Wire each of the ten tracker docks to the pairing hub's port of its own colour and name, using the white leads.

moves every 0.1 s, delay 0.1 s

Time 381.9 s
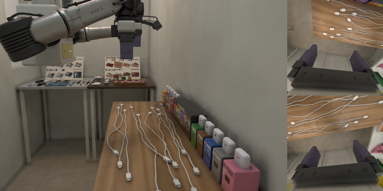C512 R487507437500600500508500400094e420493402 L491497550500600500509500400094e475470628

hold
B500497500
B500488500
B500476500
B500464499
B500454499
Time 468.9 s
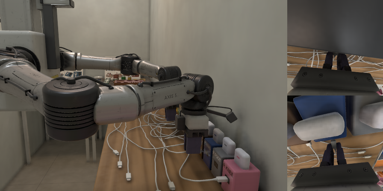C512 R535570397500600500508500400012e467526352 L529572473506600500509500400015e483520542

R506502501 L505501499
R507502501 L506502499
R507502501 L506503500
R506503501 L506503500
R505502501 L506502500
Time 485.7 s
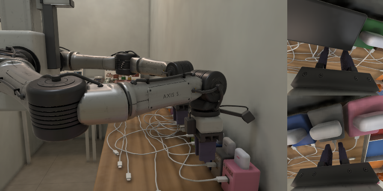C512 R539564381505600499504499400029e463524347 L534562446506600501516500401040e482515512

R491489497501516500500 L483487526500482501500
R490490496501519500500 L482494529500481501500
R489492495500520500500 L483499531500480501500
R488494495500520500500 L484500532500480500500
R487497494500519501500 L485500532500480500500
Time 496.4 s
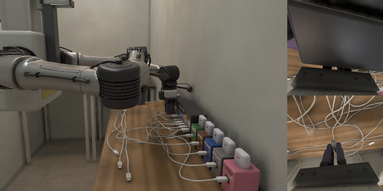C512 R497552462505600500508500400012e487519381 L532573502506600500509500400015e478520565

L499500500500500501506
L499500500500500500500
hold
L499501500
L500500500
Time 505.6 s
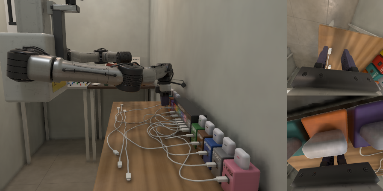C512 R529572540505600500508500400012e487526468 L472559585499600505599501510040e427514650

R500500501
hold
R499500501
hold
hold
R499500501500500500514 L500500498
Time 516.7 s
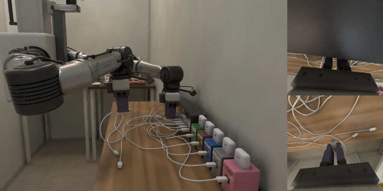C512 R483552438506600500508499400012e444519367 L530572480500600500508500400015e479520543

L505502501
L505500501
L506500501
L507500501
L508500501
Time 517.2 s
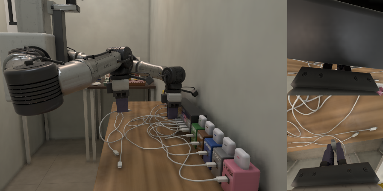C512 R483552439506600500508499400012e444519367 L532572480499600500508501400015e478520541

L509500501
L509499501
L507499501
L506500501
L503500500
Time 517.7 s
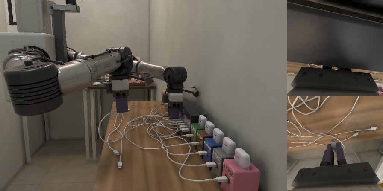C512 R482552439505600500508499400012e444519367 L533572480499600501508501400015e478520539

L500501500
L499501500
hold
hold
L499501500500500501515
L499501500500500501506
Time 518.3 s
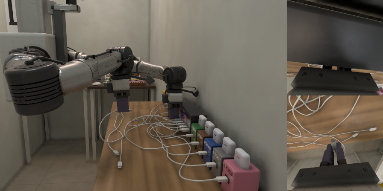C512 R483552439506600500508499400012e444519367 L533572480500600500508500400015e478521541

hold
hold
hold
hold
hold
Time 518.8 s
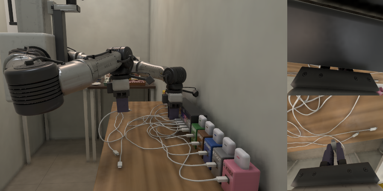C512 R483552439506600500508499400012e444519367 L533573480500600500508500400021e478521541

L499499500
L500497500
L499490500
R500500501 L497482501500499500500
R502500508 L493474506500496500500
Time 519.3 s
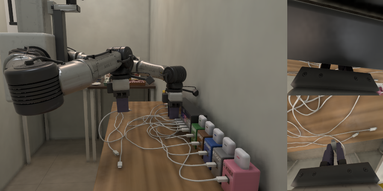C512 R483552439506600500508499400012e444519367 L532570480500600500508500400021e479518542

R504501516 L489470514500493500519
R508502526e525501516 L483475529500489500500
R510503535e533501523 L477485542501484500500
R512503543 L474494550501482500500
R514503548 L473499552500482500500
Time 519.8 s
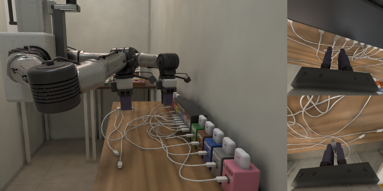C512 R487553451506600500508499400012e458520377 L524558493501600501527501404028e481513567

R516503550 L473500552500481500500
R517504551501500500500 L473501552501481500500
R517504551 L473502552501482501500
R517504550 L473502551500482501500
R516504550 L474501551500481501500
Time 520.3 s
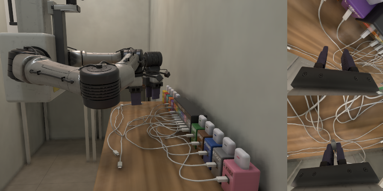C512 R495555478505600500508500400012e478523401 L509558520501600502557501418040e475513598

R515504550e523499546 L475500551501481500500
R514503550 L475500551501481500500
R514503550 L475500551501482500500
R515504551 L475501551501482501500
R515505551 L474502550500481501500
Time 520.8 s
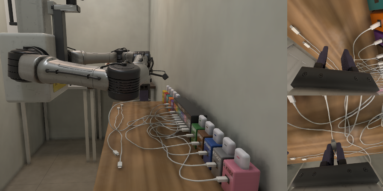C512 R503557505505600500508500400012e488524428 L496558547501600503581501442040e461513623

R515505550 L473502550500481500500
R515504550 L473501551501482500500e457498541
R514504549 L473500551501482500500e454496537
R515504549 L474500551501482500500
R515504549 L474501550501482500500
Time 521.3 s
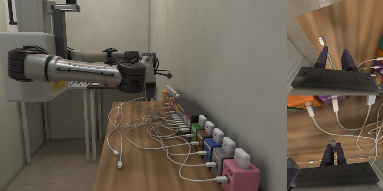C512 R510559531505600500508500400012e490523455 L482558574501600504596500472040e437513644

R516505549 L474501549500482500500
R518511543 L476502545500483500500
R520517534 L479502538501484500500
R519521521 L485502528501488500500
R516521510 L490501519500492500500
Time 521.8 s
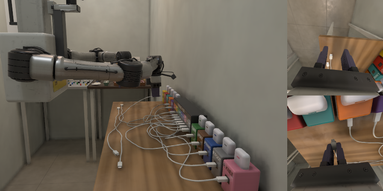C512 R519565554505600500508500400012e484524480 L469559597500600505600500503040e412514655

R511515503 L494500510
R507509500 L498500503
hold
hold
R500500500
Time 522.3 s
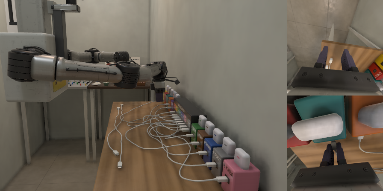C512 R523571555505600500508500400012e483526483 L467559601500600504600500508040e409514656

hold
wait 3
R503501501500500501500
R505501502
R506502503
R506502502
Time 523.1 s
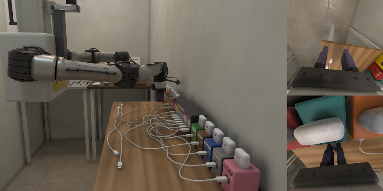C512 R524571556504600500508500400012e482526485 L467559601500600504600500508040e409514656

R505502501
R504501500
R504500500
R506499500
R508498500
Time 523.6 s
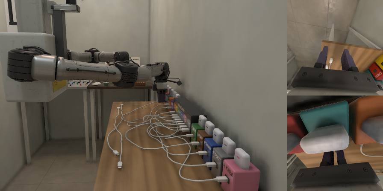C512 R526572557504600500508500400012e481525487 L467559601499600504600500508040e409514656

R510498500
R512498501
R513498501
R514498501
R513498501
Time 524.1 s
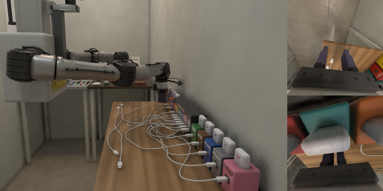C512 R526572557502600500508499400012e480525490 L466560601499600504600501508040e409514656

R510499500
R507500499
R506500499
hold
hold
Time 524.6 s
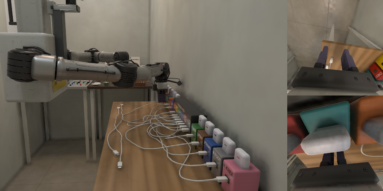C512 R526572557503600500508500400012e481526488 L466559601499600504600500508040e409514656

R502498499e503495496
R497496498e505496490
R494496497
R492498498
hold
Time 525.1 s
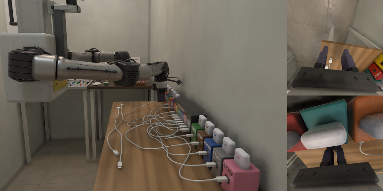C512 R525571556505600500508500400012e483525484 L467559601500600504600500508040e409514656

hold
hold
hold
hold
hold
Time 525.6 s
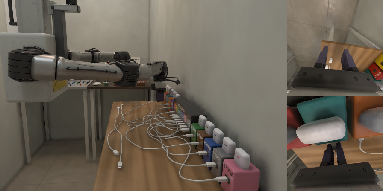C512 R524571556505600500508500400012e483525484 L467559601500600504600500508040e409514656

hold
R502501500 L500500500
R504502500
R505502500
R505502501
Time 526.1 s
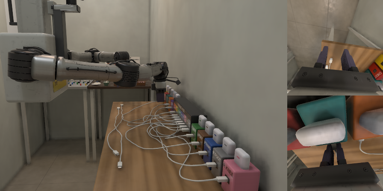C512 R525571556504600500508500400012e482525485 L467559601500600504600500508040e409514656

R504502501
R504501501
R505500500
R505500500
R507499500
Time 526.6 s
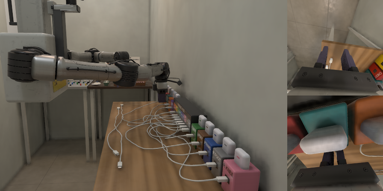C512 R526572556504600500508500400012e481525487 L467559601499600504600500508040e409514656

R508499501
R509499501
R509499501
hold
R506500501
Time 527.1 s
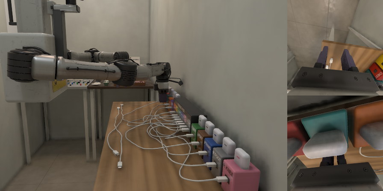C512 R528572556503600500508500400012e480524489 L466559601499600504600500508040e409514656

R503500501
R500501500
R499501500
hold
hold
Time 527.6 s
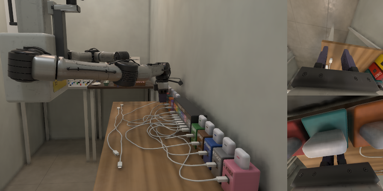C512 R528572556505600500508500400012e481525487 L467559601500600504600500508040e409514656

R499501501500500500514 L499500498
R499501501500500500508 L499501496
L500501494
L500500494
R499500500 L500500492
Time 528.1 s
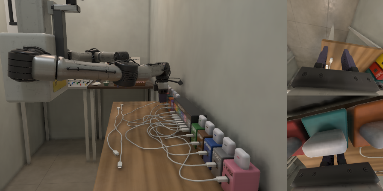C512 R527572556505600500508500400020e481525487 L467559599500600504600500508040e410514656

R500497499 L501500491
R500490499 L501501489
R498483499500500500520 L501501488
R494475495500502500500 L501501486e514497496
R491470487500504500500 L501501485
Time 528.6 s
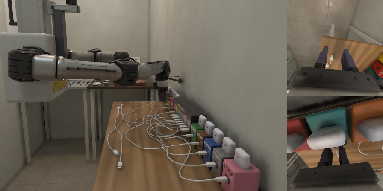C512 R526567556505600500507500400020e483522484 L467560594499600504600500508040e416514654

R488474472500507500500 L501501483
R484484459500510501500 L501502482500500500500
R482493450500511501500e514501441 L501502481
R481497448500511501500e510503442 L501502481
R482500448500512501500e505506443 L501502481
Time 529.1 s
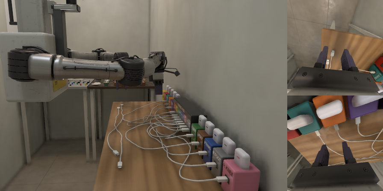C512 R519557538506600500492500400040e490521458 L468560585500600505600500508040e425515651

R482501448500512501500 L502502480
R482501447500512501500 L502503480
R482502445499512501500 L501504481
R481502446499512501500 L501505483
R481502447500511501500 L501506485e515500491
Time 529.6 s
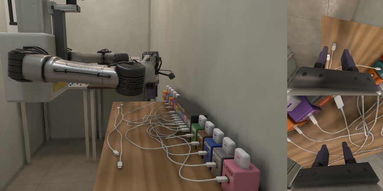C512 R510557510505600499471500404040e488525429 L469562574500600505600500508040e435516646

R480501448500511501500 L501506486
R480501449499512501500 L502505487
R480502450499512501500 L501506489
R481501450500512500500e476497450 L501506491
R481500449500512500500e473496452 L500505492501500500500
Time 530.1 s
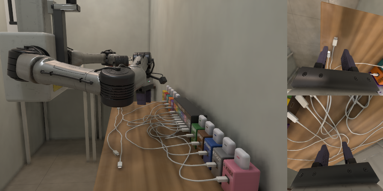C512 R500557483505600498451500413040e478525402 L470565568500600505600500508040e441517641

R481499448500512501500 L500504492
R481499449500511501500 L500503494
R480500450500511501500 L500504496
R480500449500512501500 L500503497
R480500449499512500500 L500502497
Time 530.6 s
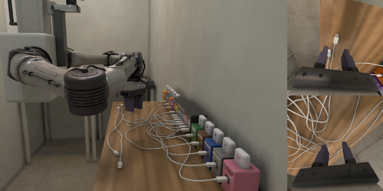C512 R490557456504600497434501425040e459524378 L470567564500600505600500508040e445518639

R481501448499512500500
R482504449500511501500
R483511453500511501500 L500500500
R485517459500511500500
R489518468500510500500
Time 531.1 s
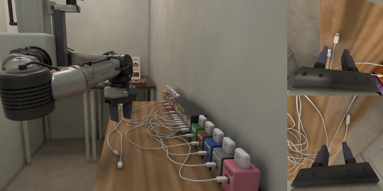C512 R480560429503600496420500441040e433521361 L470568564500600505600500508040e445519639

R492516476499509500500
R496512484
R498507491500502500500
hold
R500501499
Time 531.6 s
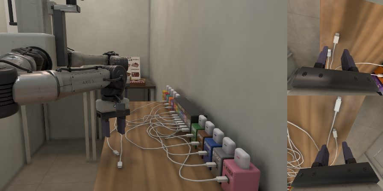C512 R477566419502600496414500450040e424519358 L470568564500600505600500508040e445519639

hold
hold
hold
R500506499501500501482 L500506501500500500485
R500513499502500501500 L501513503
R500519499503501501500 L501521504500501500500
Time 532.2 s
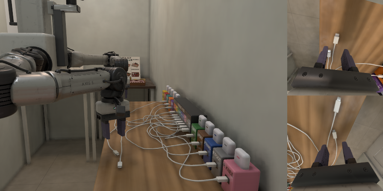C512 R477569419501600497414500449040e424520358 L470570564500600505600500508040e444520639

R500522499503501501500 L500525504e496509503
R500522499 L500524503
R500519499501500501500 L501519502
R501513500 L501513500
R501508500 L500508500
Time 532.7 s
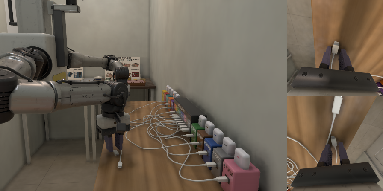C512 R477579419499600500413500450022e424522358 L470581566500600505600500507025e444525639

L500504500
hold
hold
R500500500500500500478 L500501500500500500475
hold
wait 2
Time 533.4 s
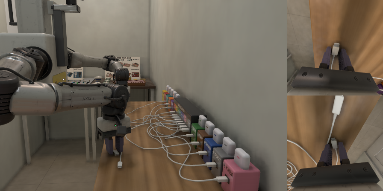C512 R478580419500600500413500450016e424522358 L470582565500600505600500507025e443525639

hold
hold
hold
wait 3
R500497500 L500494500
R500495500 L500485499500501500500
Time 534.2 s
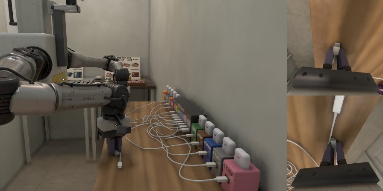C512 R478580419500600500413500450012e424522358 L470581565500600505600500507015e443525639

R500492500 L501473497500504500500
R500491500 L502465495500509500500
R500488500500498500500 L506464489500514500500
R501486501500496500500 L511469481500518501500
R501483502500493500500 L518480472500520501500e528486476
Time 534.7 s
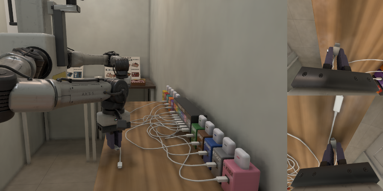C512 R477574419500600501415500448012e423521358 L473565561500600505599500487015e448517636

R500481503500489500500 L523490467500520500500
R500479504500487500500 L525497465500520499500
R500479505500486500500 L525500465500520499500
R501480509500486500500 L525502466499520500500
R502481513500486500500e513497504 L525502466499520500500
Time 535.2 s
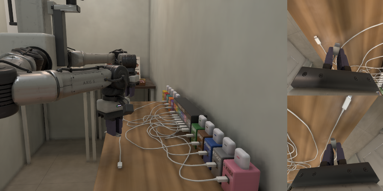C512 R478564422500600500429500430012e426519359 L486563543502600505588501452015e464515620

R502484518500486500500e518497506 L525501466500520500500
R503488521500486500500 L525500465500519499500
R503491523500486500500 L525499465500519499500
R503492525500486500500 L526498465500520499500
R504494525500486500500 L526499465500520500500
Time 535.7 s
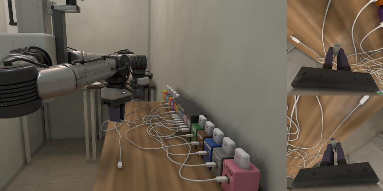C512 R479557433500600500450500414012e437520363 L499563524504600504565501424015e474515601

R504494525500486500500 L526500465499520500500
R504494523500486500500 L526500465499520500500
R503495521500486500500 L526500466500520499500
R503496519500486500500 L526500466500520499500
R502496517501486500500 L527502467500520499500
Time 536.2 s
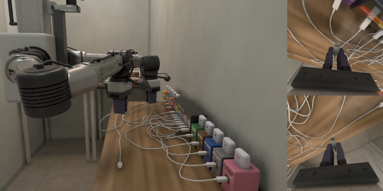C512 R481554445500600499474499404012e449521370 L513562505504600502532501405015e480515581

R502496515501486500500 L528507471500518500500
R501496513500487500500 L528513475500516500500
R501496512500486500500 L525518483499511499500
R501497510500486500500 L519520491499506499500
R501498508500488500500 L512516498
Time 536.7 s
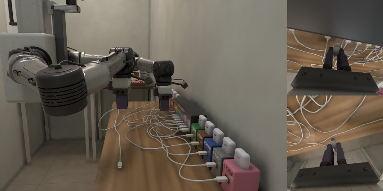C512 R481552451500600500499500400012e456522375 L526569494505600500508500400015e481519564

R501498506500491500500 L506510500
R501499502500495500500
R500500500500498500500
L500500500
R500500500
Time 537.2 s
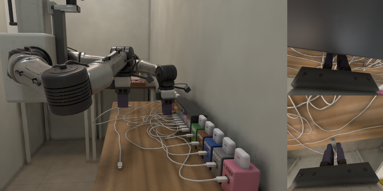C512 R482552453500600500508500400012e457522376 L528572494505600500508500400015e481520563

hold
hold
hold
L502500501
L505501501
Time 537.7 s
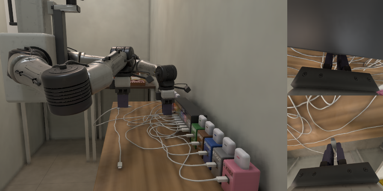C512 R482552453500600500508500400012e457522376 L528572494505600500508500400015e481520563

L506502501
L508503502
L508503501
L505502500
L504500500
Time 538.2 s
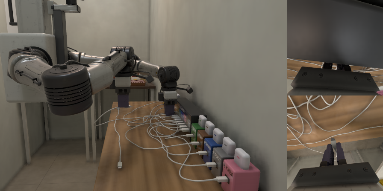C512 R482552453500600500508500400012e457522376 L531573495505600500508500400015e481521561

L506500501
L507499501
L508499501
L509499501
L509499501
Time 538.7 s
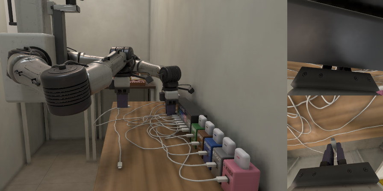C512 R481552453500600500508500400012e457522376 L533573495504600500508500400015e481521559

L507499501
L505499501
L502500501
L499501501
L498501501
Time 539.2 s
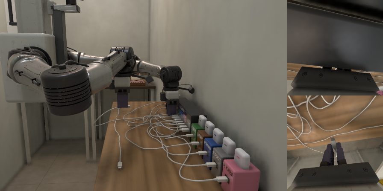C512 R482552453500600500508500400012e457522376 L533573495505600500508500400015e481521560

hold
hold
L499500500500500500500
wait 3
L500500500
hold
hold
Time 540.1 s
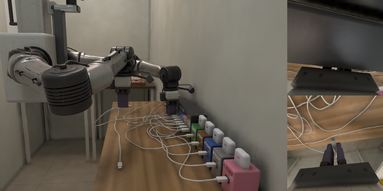C512 R482552453500600500508500400012e457522376 L533573495506600500508500400015e481521560

hold
L500500500500500500515
L500500500500500500506
hold
hold
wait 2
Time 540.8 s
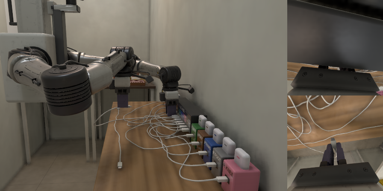C512 R482552453500600500508500400012e457522376 L533573495506600500508500400020e481521560

hold
hold
hold
L499500500
L498499501
